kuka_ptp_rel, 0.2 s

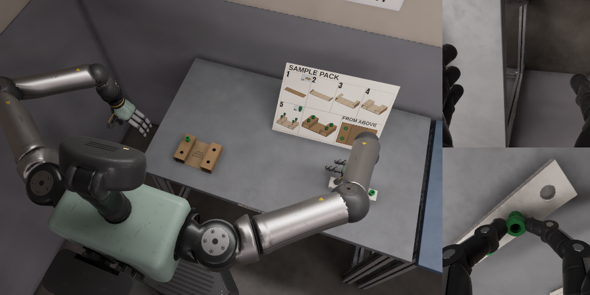R joints 93 56 -123 60 -64 16 44, 550 -562 42, -1 -1 -100, 60 80 -1, 14, tips 0 -17 145, 23 96 135, 0 15 146, -23 96 135. L joints 108 60 -121 111 -67 9 46, 475 308 122, -1 -15 -99, 5 99 -15, 116, tips 0 67 145, 23 -66 147, 0 -66 146, -23 -66 146. Torso joints 801. Base. Camera -99 -364 1348, 43 21 -88, 36 -93 -5

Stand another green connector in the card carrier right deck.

R: PTP_REL {A1 0.79, A2 0.31, A3 0.11, A4 0.42, A5 -0.81, A6 -0.14, A7 -0.16}
R: GRIP(0.3)
R: SET_index({index_x 0.0, index_y -2.1, index_z 2.4})
R: SET_ring({ring_x 0.0, ring_y -6.0, ring_z 4.5})
L: GRIP(115.9)
